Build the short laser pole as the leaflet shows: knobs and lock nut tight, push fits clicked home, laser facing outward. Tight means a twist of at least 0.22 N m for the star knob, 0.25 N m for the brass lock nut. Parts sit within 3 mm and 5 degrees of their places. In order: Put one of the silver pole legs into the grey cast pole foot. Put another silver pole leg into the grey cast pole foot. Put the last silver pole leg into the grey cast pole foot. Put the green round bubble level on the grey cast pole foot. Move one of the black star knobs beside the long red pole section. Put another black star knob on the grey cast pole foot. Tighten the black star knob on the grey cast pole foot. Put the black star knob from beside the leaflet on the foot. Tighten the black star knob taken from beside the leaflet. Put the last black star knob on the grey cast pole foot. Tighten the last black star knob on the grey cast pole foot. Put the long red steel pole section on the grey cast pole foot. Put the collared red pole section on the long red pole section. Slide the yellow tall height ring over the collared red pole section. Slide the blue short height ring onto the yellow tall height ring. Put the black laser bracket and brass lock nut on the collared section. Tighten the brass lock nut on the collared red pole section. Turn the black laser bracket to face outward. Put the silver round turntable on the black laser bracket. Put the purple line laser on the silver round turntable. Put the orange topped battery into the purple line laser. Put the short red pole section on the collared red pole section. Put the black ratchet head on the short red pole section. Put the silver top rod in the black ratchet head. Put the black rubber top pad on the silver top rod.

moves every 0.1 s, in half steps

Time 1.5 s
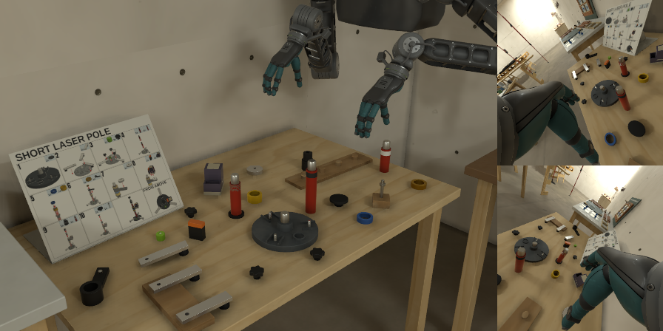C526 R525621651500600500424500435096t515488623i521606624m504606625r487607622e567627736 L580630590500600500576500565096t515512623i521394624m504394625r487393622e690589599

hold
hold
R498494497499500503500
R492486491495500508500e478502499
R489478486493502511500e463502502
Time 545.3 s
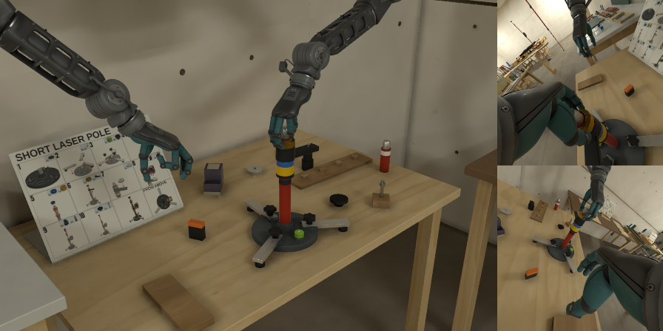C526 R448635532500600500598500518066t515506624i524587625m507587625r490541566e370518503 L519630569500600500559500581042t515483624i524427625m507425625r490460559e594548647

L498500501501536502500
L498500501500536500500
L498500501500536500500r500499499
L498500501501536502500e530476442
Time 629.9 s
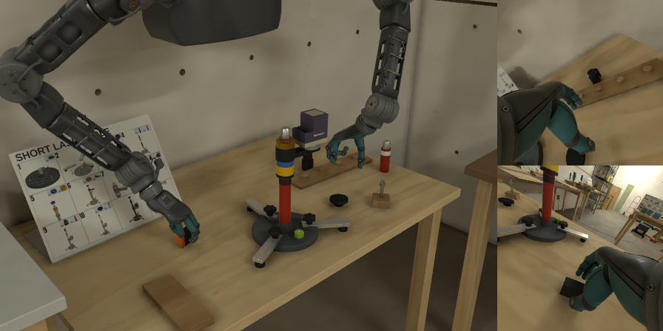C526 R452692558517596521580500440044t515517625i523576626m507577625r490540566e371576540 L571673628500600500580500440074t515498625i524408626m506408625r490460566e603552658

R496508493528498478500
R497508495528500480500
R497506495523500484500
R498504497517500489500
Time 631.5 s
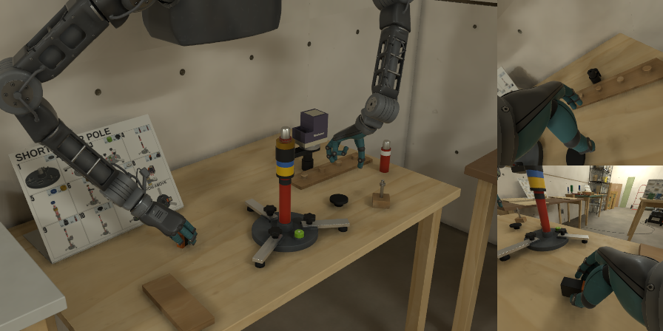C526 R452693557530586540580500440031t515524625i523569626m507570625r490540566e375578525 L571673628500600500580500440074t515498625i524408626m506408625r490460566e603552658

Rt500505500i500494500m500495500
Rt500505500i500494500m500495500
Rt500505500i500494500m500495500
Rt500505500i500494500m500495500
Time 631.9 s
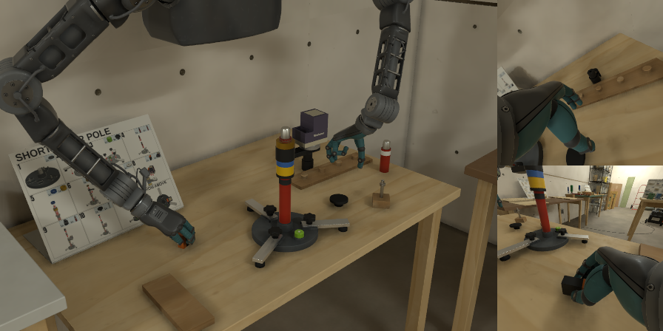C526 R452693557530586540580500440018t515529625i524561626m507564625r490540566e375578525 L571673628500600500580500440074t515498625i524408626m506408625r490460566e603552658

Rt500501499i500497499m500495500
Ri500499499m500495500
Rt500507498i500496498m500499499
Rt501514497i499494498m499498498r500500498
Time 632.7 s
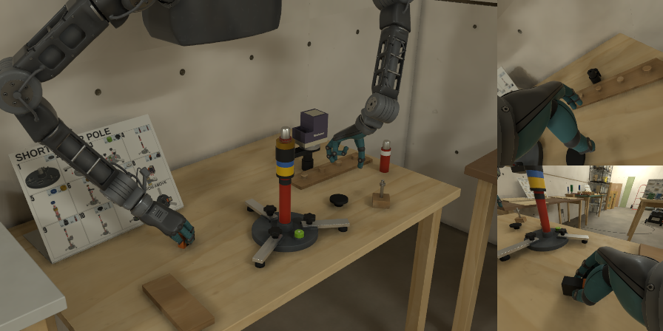C526 R452692557530587540580500440014t514531624i524559626m506561625r490540562e375577526 L571673628500600500580500440074t515498625i524408626m506408625r490460566e603552658

R503464501491502512500r500500497
R503472501487506517500
R506482501485508521500t503516495r500501497e483486548
R507490503483506525500e498500523
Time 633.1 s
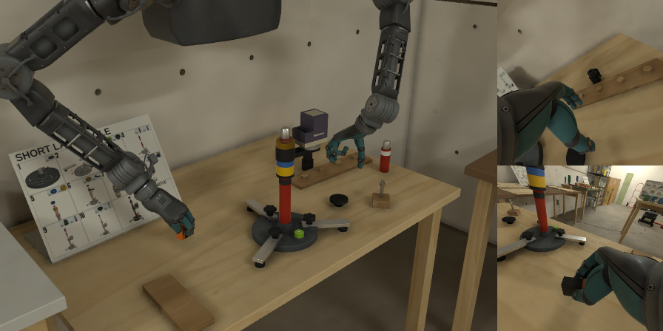C526 R452686557520593532577505437014t514531625i524559626m507561625r490541559e369572535 L571673628500600500580500440074t515498625i524408626m506408625r490460566e603552658

R506496501482506528500e506512510
R502500503482508528500r500501498
R503500505480508529500
R504500507480508529500
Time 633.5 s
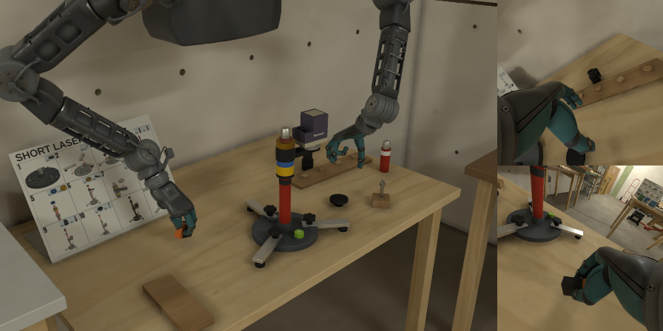C526 R452686557501598518572512431014t515531624i524559626m507561625r490542556e371575539 L571673628500600500580500440074t515498625i524408626m506408625r490460566e603552658

R507500503479508527500
R505500504479506527500
R505500504479506527500
R505500504478508525500
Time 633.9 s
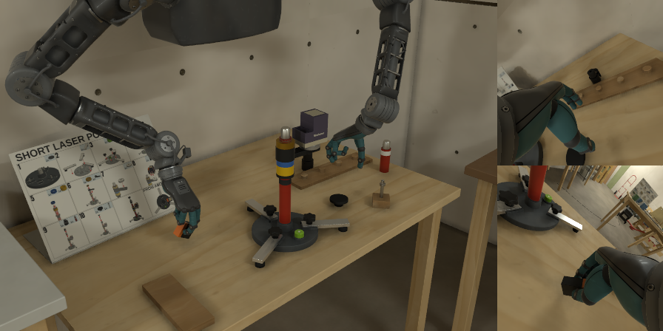C526 R453686557482598503565515426014t515531624i524559626m507561625r490542556e375581549 L571673628500600500580500440074t515498625i524408626m506408625r490460566e603552658

R505500504478508525500
R505502504478508525500e539530547
R505502504477508524500
R505500504477508524500
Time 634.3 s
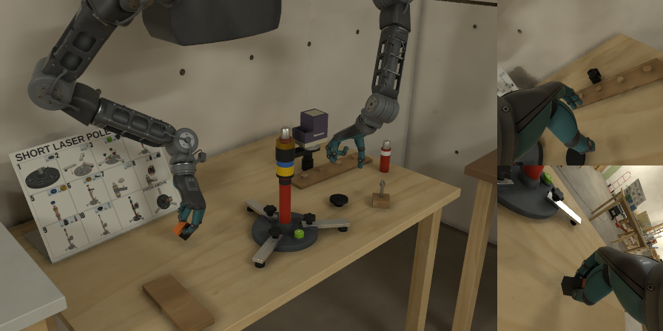C526 R453686558464592489558513419014t515531624i524559626m507561625r490542556e383587559 L571673628500600500580500440074t515498625i524408626m506408625r490460566e603552658

R505500504475506525500
R507502503474506523500
R507504503476506522500
R505504504476506522500
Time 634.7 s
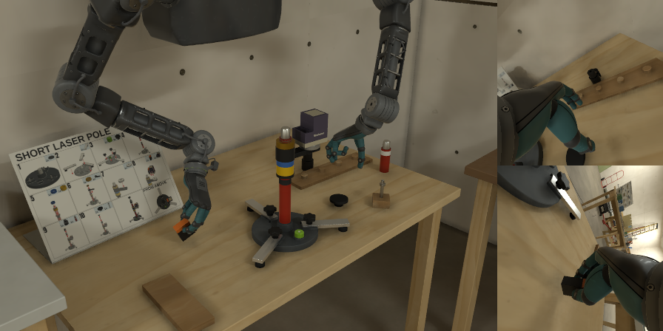C526 R453686558447581475552507415014t515531624i524559626m507561625r490542556e394593569 L571673628500600500580500440074t515498625i524408626m506408625r490460566e603552658

R505502504474506523500
R505502504474506523500
R506506501474506523500
R506510501473506521500
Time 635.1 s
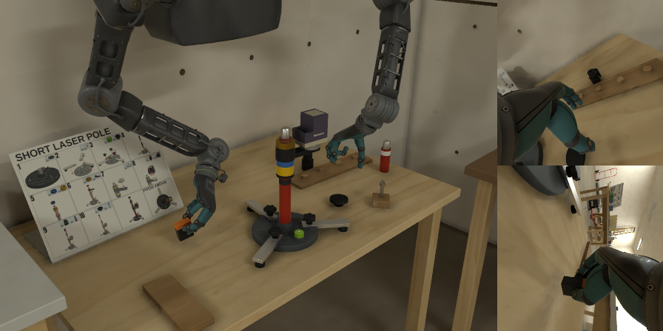C526 R454686558433565463547498412014t515531624i524559626m507561625r490542556e407597575 L571673628500600500580500440074t515498625i524408626m506408625r490460566e603552658

R504512502475504520500
R502518503482502516500t504516496r500501500
R501524502487502510500
R500516500
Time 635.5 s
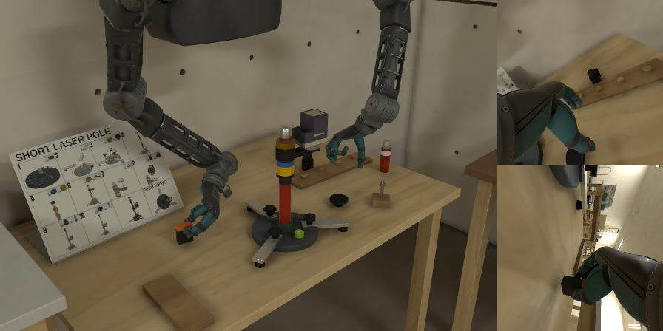C526 R454690558426550456546490412014t516531625i524559626m507561625r490543556e421601577 L571673628500600500580500440074t515498625i524408626m506408625r490460566e603552658

hold
hold
hold
R500504500t501516495
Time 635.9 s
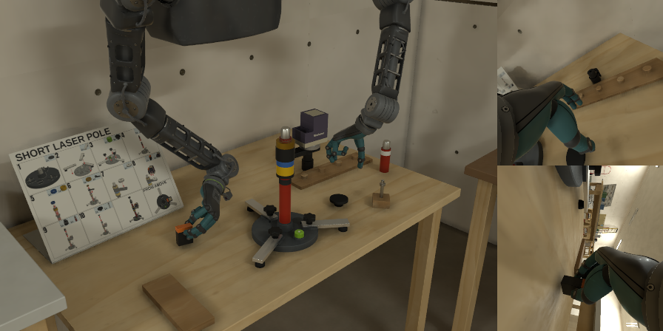C526 R454690558425550456546490412014t516531625i524559626m507560625r490543556e422601577 L571673628500600500580500440074t515498625i524408626m506408625r490460566e603552658

R500506500501500502500
R500506500e507506493
R500506500e505506490
R500506500e505504492
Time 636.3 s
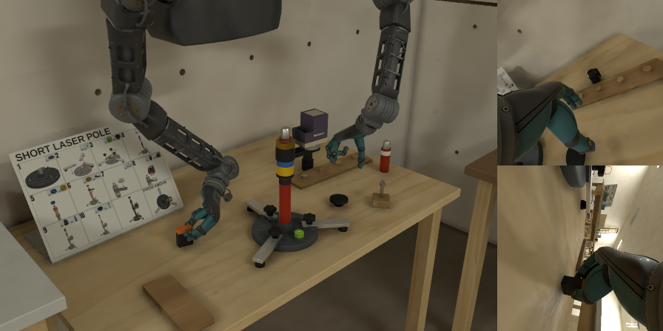C526 R454692558425549456546491412014t516531625i524559626m507561625r490543556e423602575 L571673628500600500580500440074t515498625i524408626m506408625r490460566e603552658

R500504500
R501504502
R500500500
hold
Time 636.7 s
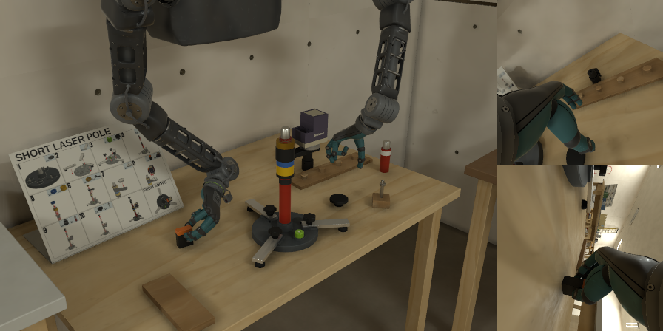C526 R454692558425549456546491412014t515531625i524559626m507561625r490543556e423603575 L571673628500600500580500440074t515498625i524408626m506408625r490460566e603552658

hold
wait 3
Rt503514496i498492497m499495498
Rt501506498i499497499m500498499
Rt500499500i500501500m500501500
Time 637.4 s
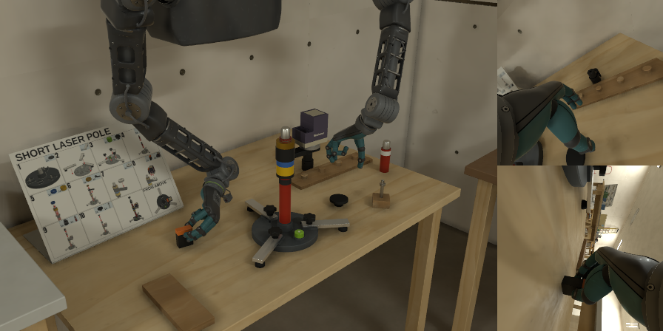C526 R454692558425549456546491412015t515531625i523559626m506561625r490543556e423603575 L571673628500600500580500440074t515498625i524408626m506408625r490460566e603552658

Rt500497500i500503500m500503500
Rt500496500i500505500m500505500
Rt500487499i501516499m500514500r500498504
Rt500478499i500524499m500524500r500499505
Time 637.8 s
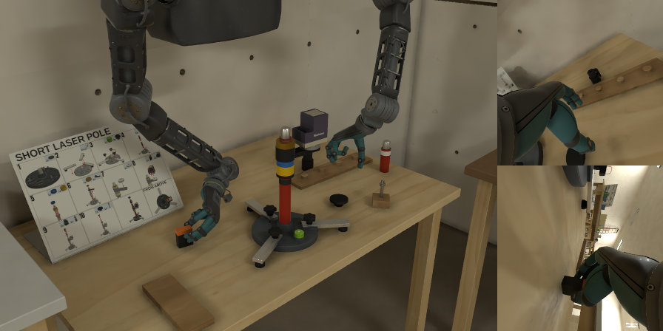C526 R454692558425549456546491412028t515525625i524567626m506568625r490542557e423603575 L571673628500600500580500440074t515498625i524408626m506408625r490460566e603552658

Rt500482499m500518500r500499505
Rt500490500r500499505
Ri500503500r500499505
hold
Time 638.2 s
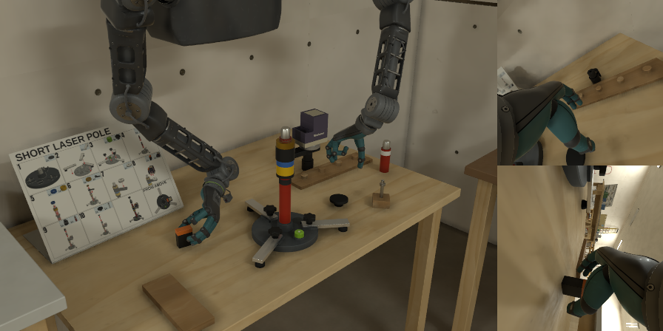C526 R454692558425549456546491412064t515507624i524586625m506586625r490541564e423603575 L571673628500600500580500440074t515498625i524408626m506408625r490460566e603552658

hold
hold
hold
R502478503502498496500
R504456507507496493500
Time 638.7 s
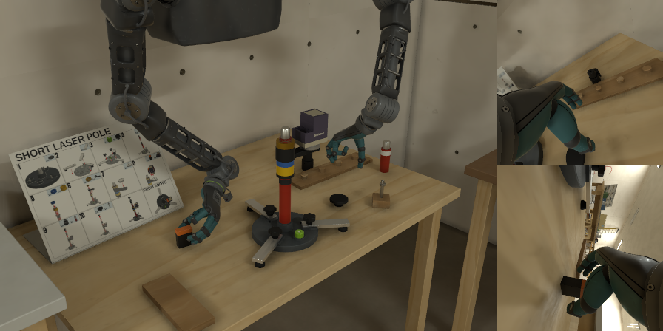C526 R454690559426550456546491412064t515507624i524586625m506586625r490541566e421602575 L571673628500600500580500440074t515498625i524408626m506408625r490460566e603552658

R499452506517494489500
R496456500523490484500
R494462499526486481500
R492470498524484482500
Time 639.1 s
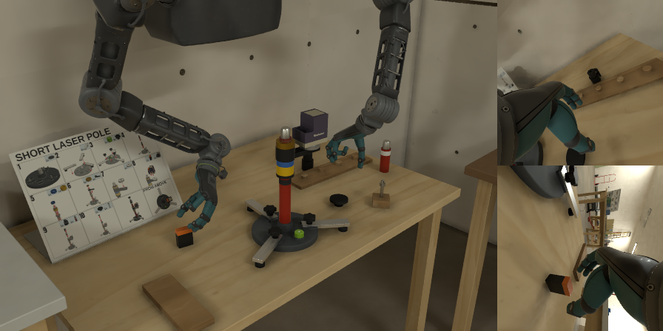C526 R454681559435565461552500415064t515507624i524586625m506586625r490541566e403597573 L571673628500600500580500440074t515498625i524408626m506408625r490460566e603552658

R493478497523484484500
R496484498525482487500
R496490498526480489500
R495494496524478490500
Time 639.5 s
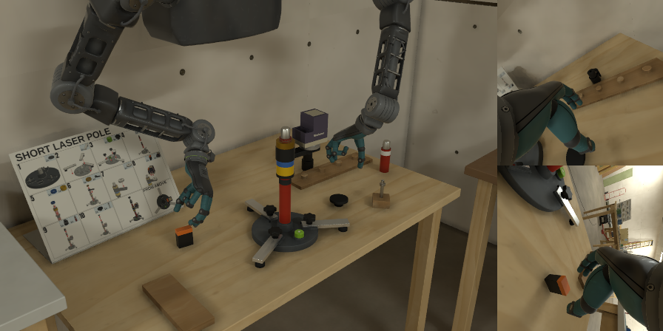C526 R454678559448578466563510423064t515507624i524586625m506586625r490541566e389591565 L571673628500600500580500440074t515498625i524408626m506408625r490460566e603552658

R495496496522476491500
R496496498522474491500
R496496498522474491500
R495498496522474491500
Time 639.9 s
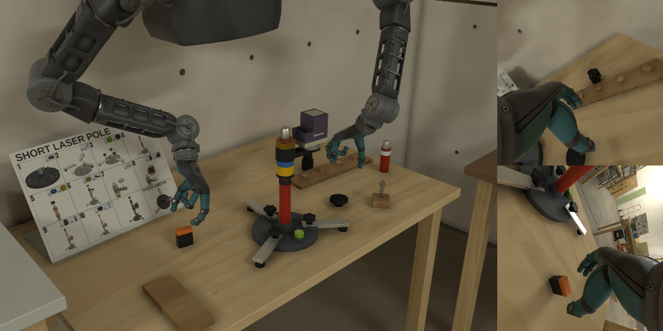C526 R453677559459587472578517439064t515507624i524586625m506586625r490541566e381586554 L571673628500600500580500440074t515498625i524408626m506408625r490460566e603552658

R495498496520474490500
R498498497520474490500
R496498498520474490500
R497498495519472488500
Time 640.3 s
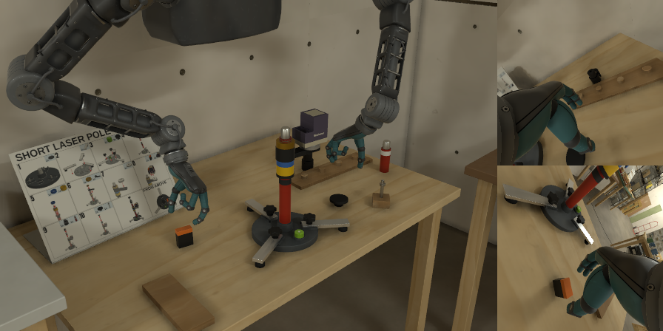C526 R453677558471593478589519459064t515507624i524586625m506586625r490541566e375581542 L571673628500600500580500440074t515498625i524408626m506408625r490460566e603552658

R496496498518472487500
R496498498516472488500
R496498498515470490500
R496500498515468493500
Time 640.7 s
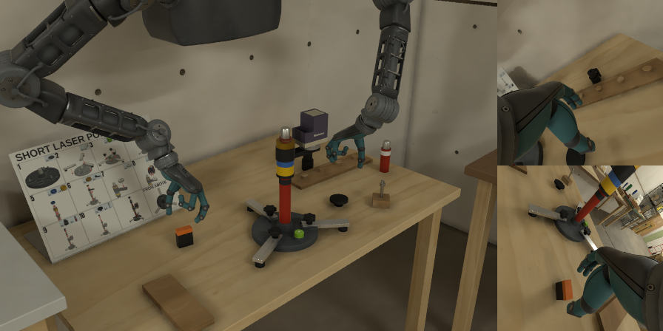C526 R452677558483597485597514482064t515507624i524586625m506586625r490541566e372575529 L571673628500600500580500440074t515498625i524408626m506408625r490460566e603552658

R498500497514468492500
R498500497512468493500
R498502497511468495500
R501504497511468495500
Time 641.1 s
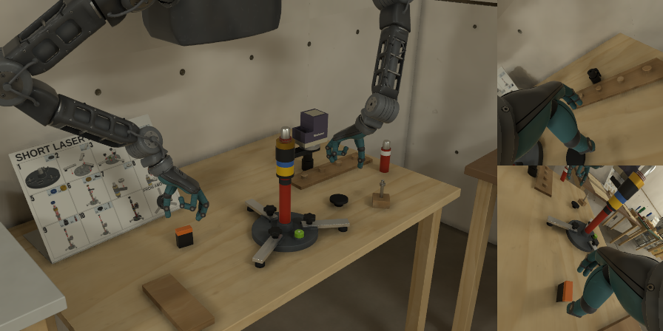C526 R452677558490599491599510507064t515507624i524586625m506586625r490541566e373571519 L571673628500600500580500440074t515498625i524408626m506408625r490460566e603552658

R501504497510466494500
R499502498510466494500
R496502498510466494500
R496502498507468493500
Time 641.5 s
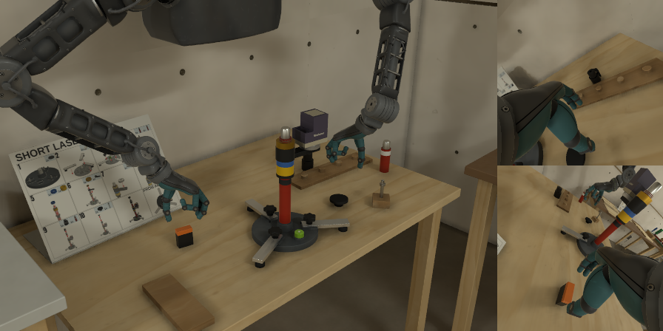C526 R452678558497600497594504533064t515507624i524586625m506586625r490541566e376569510 L571673628500600500580500440074t515498625i524408626m506408625r490460566e603552658

R499502498506476494500
R499502498505482497500
hold
hold
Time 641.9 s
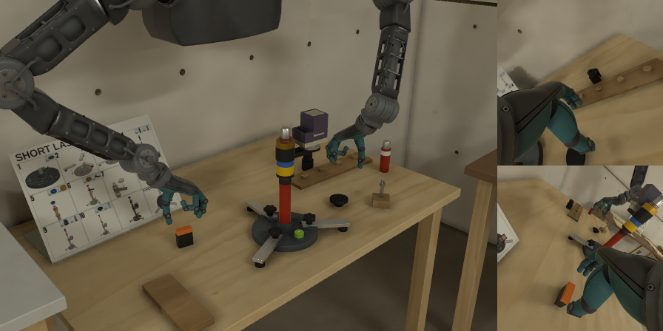C526 R452678557500600499589500546064t515507624i524586625m506586625r490541566e379569505 L571673627500600500580500440074t515498625i524408626m506408625r490460566e603552658

hold
hold
R502500499
hold
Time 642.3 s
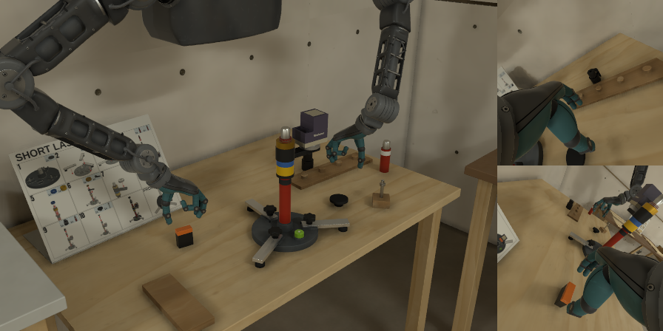C526 R452678557500600500589500546064t515507624i524586625m506586625r490541566e379569505 L571673628500600500580500440074t515498625i524408626m506408625r490460566e603552658

hold
R500522500t500504500i500496500m500496500
R498542501t500505500i500497500m500498500
R498548501t500504500i500497500m500497500
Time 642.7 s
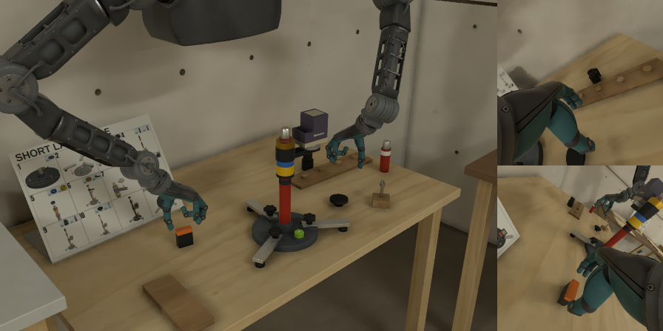C526 R452684558500600500589500546058t515511624i524583625m506584625r490541566e379572506 L571673628500600500580500440074t515498625i524408626m506408625r490460566e603552658

R498544501t500505500i500497500m500498500
R498528501t500499500i500499500m500500501
Rt500499500m500499500
hold
Rm500499500
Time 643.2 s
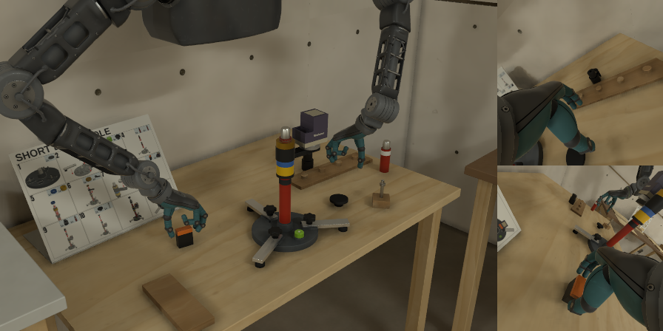C526 R452689558500600500589500546056t515511624i524582625m506582625r490541566e381575509 L571673628500600500580500440074t515498625i524408626m506408625r490460566e603552658

hold
hold
Rt500505500i500495500m500495500
hold
Rt500505500i500495500m500495500
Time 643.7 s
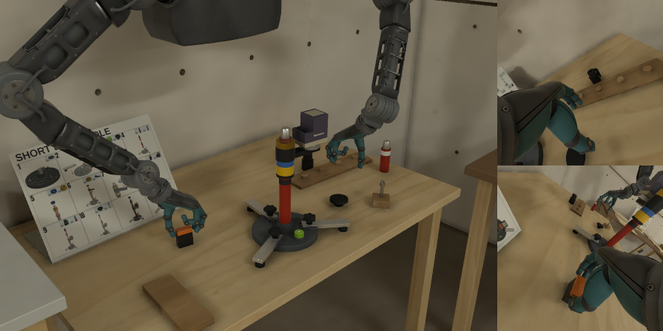C526 R452688558500600500589500546048t515515624i524578625m506578626r490541566e381575509 L571673628500600500580500440074t515498625i524408626m506408625r490460566e603552658

Rt500504500i500495500m500494500
Rt500504500m500495500
Rt500504500i500496500m500494500
Rt500501500i500496501m500499500
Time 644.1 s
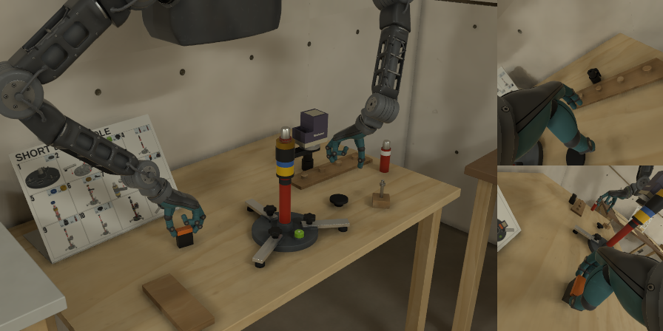C526 R452688558500600500589500546040t515518625i524573625m506573626r490541566e381575509 L571673628500600500580500440074t515498625i524408626m506408625r490460566e603552658

Rt500499500
Rt500503500i499500500m500497499
Rt501510499i499498499m500494499r500500499
Rt501516497i499496498m500493498r500500497
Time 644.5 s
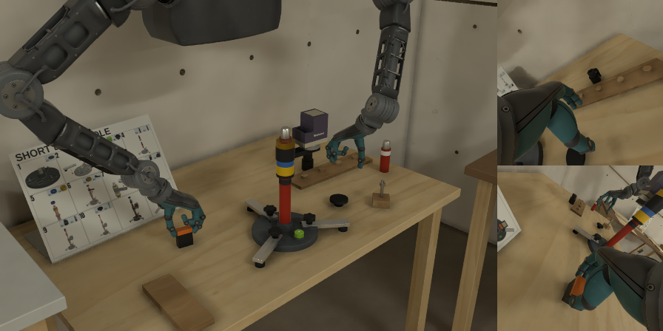C526 R452688558500600500589500546038t515519625i523572625m506572626r490541565e381575509 L571673628500600500580500440074t515498625i524408626m506408625r490460566e603552658

Rt501516497i500494499m500492498
Rt501516497i500493499m500491498r500500497
Ri500492499m499491497r500500497
hold
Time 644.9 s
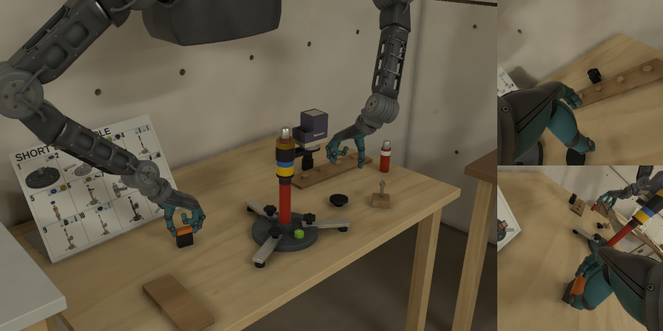C526 R452688558500600500589500546037t515519625i524572625m506571626r490541561e381575509 L571673628500600500580500440074t515498625i524408626m506408625r490460566e603552658

Rt500508499i500496499m500495499r500500499
Rt500501500i500501500m501500500r500500502
Rt500498500i500503500m501503500
Rt500496500i500505500m500505500
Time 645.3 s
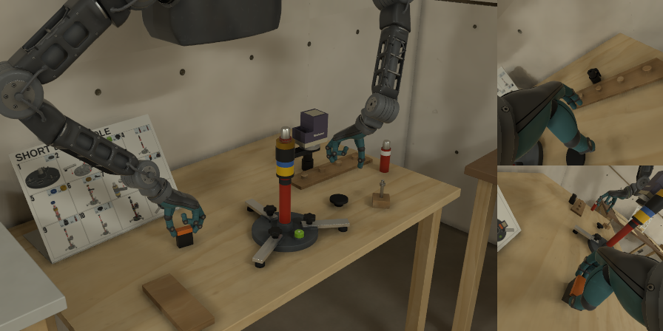C526 R452688558500600500589500546041t515517625i524574625m507574626r490541562e381575509 L571673628500600500580500440074t515498625i524408626m506408625r490460566e603552658

Rt500495500i500506500m500508500r500500501
Rt500497500m499505500r500500502
Rt500499500r500500503
Rt500501500
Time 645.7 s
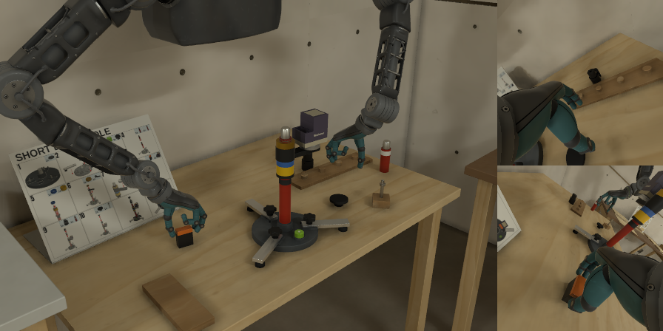C526 R452688558500600500589500546050t515514625i524579625m506579626r490541565e381575509 L571673628500600500580500440074t515498625i524408626m506408625r490460566e603552658

R501500497
R503500493500498500500
R503500493500496500500
hold
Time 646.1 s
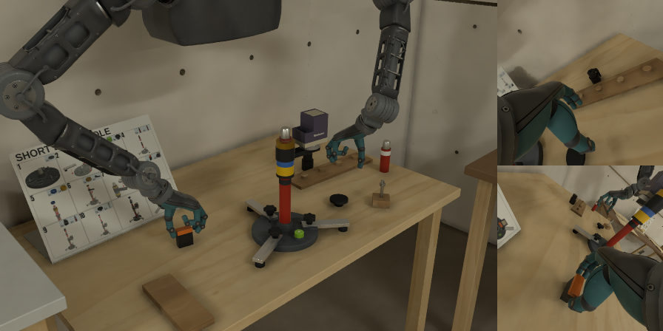C526 R452689557500600500588500547049t515515625i524579625m506579626r490541565e382575507 L571673628500600500580500440074t515498625i524408626m506408625r490460566e603552658

hold
Rr500499501
hold
Rt500505500i500495500m500494500
hold
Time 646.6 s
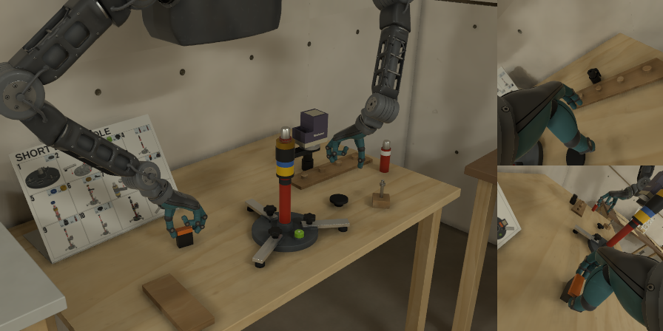C526 R452689557500600500588500548044t515517625i524576626m506576626r490540566e382575507 L571673628500600500580500440074t515498625i524408626m506408625r490460566e603552658

Rt500505500i500495500m500494500
Rt500505500i500495500m500494500
Rt500500499i500499500m500494500
Rm500497500
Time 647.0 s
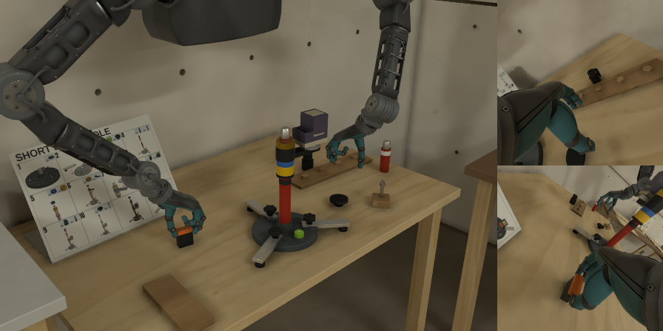C526 R452688557500600500588500548039t515518625i524574626m506570626r490540566e382575507 L571673628500600500580500440074t515498625i524408626m506408625r490460566e603552658

Rt500507499i499497500m500498499r500500499
Rt501513498i499494499m500496498r500500497
hold
Ri499492498m500496498r500500497
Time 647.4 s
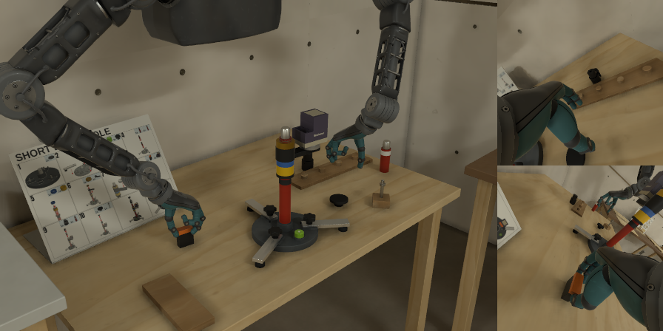C526 R452689557500600500588500548033t515522624i524574626m506566624r490540564e382575507 L571673628500600500580500440074t515498625i524408626m506408625r490460566e603552658

Ri499490498m500498499r500500497
Rm500499500r500500497
Rt501510499m500500501r500500497
Rt501505499i499495499r500500499
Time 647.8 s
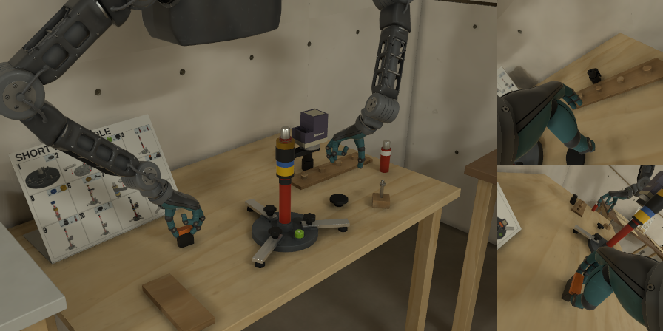C526 R452689557500600500588500548033t514522624i524574626m506566624r490540560e382575507 L571673628500600500580500440074t515498625i524408626m506408625r490460566e603552658

Rt501500500i499500500m500500499r500500502
Rt500498500i500502500m500502499
Rt500496500i500504500m500505500
Rt500490500i500510500m500516501r500500501
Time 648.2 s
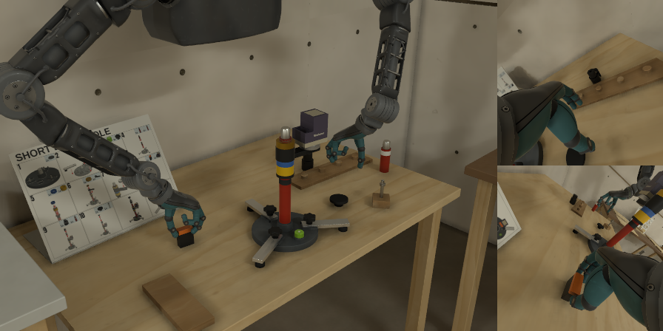C526 R452689557500600500588500548040t514519624i524577626m506569624r490540562e382575507 L571673628500600500580500440074t515498625i524408626m506408625r490460566e603552658

Ri500508500r500500502
Ri500504500m500510501r500500503
hold
Rr500500502
Ri500499500m500501500
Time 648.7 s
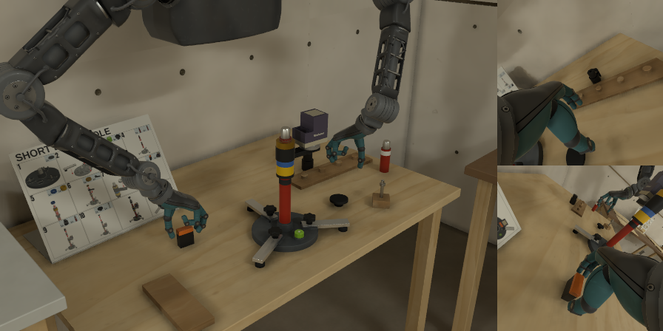C526 R452688557500600500588500548057t514510624i524583626m506582625r490540566e382575507 L571673628500600500580500440074t515498625i524408626m506408625r490460566e603552658

hold
hold
R503500501507500503500
R503500501513498506500
R505502497518496510500
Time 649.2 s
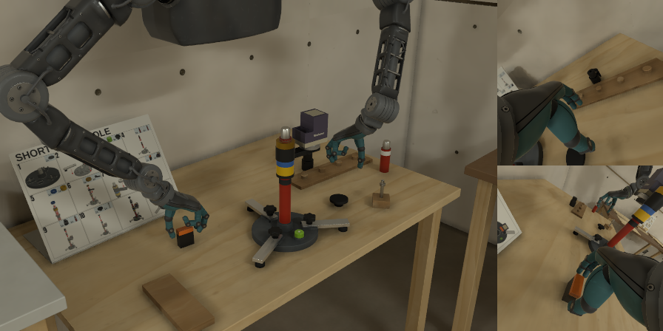C526 R453689557497600506588500548057t514510624i524583626m506583625r490540566e385575503 L571673628500600500580500440074t515498625i524408626m506408625r490460566e603552658

R503502498523496514500
R503500498526496515500
R501500497526496515500
R501502497526496515500
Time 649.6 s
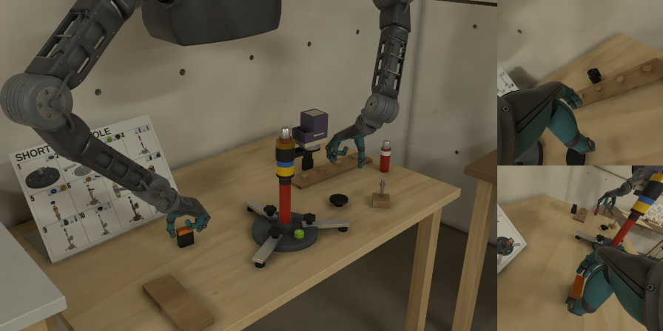C526 R453689558486596524586500551057t514510624i524583626m506583625r490540566e400575489 L571673628500600500580500440074t515498625i524408626m506408625r490460566e603552658

R501504497526496515500
R502502496520498513500
R501502497512498509500
R498502501508498505500
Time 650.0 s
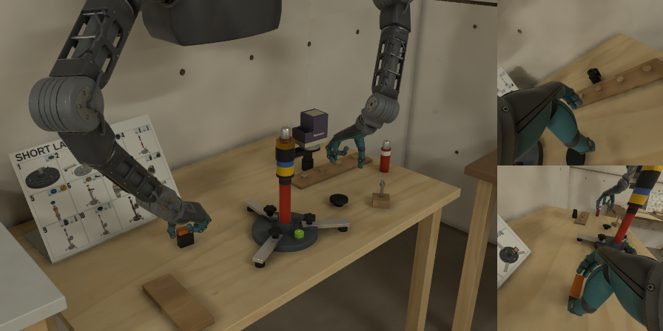C526 R453689557478591535585500552057t514510624i524583626m506583625r490540566e417574480 L571673628500600500580500440074t515498625i524408626m506408625r490460566e603552658

hold
hold
hold
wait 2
R501500502500498500500
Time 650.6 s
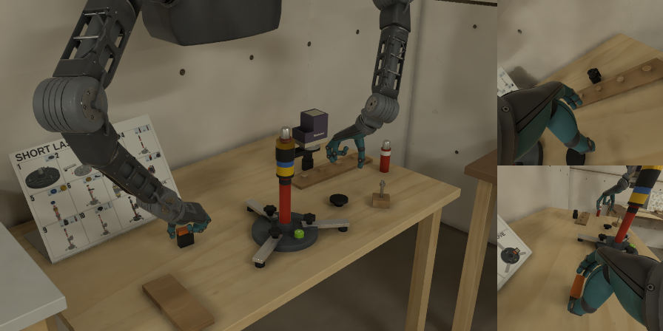C526 R453689557478591536585500553057t514510624i524583626m506583625r490540566e419574479 L571673628500600500580500440074t515498625i524408626m506408625r490460566e603552658

R501500502500496500500
hold
hold
hold
hold
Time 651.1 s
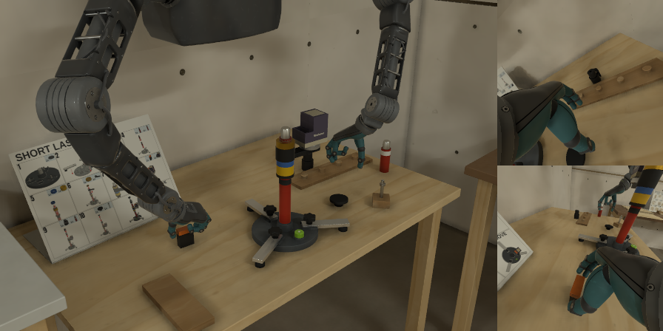C526 R453689558477591536584500554057t514510624i524583626m506583625r490540566e420574479 L571673628500600500580500440074t515498625i524408626m506408625r490460566e603552658

Rt501506500i500495500m500495500
hold
Rt500505500i500495500m500495500
Rt500504500i500495500m500495500
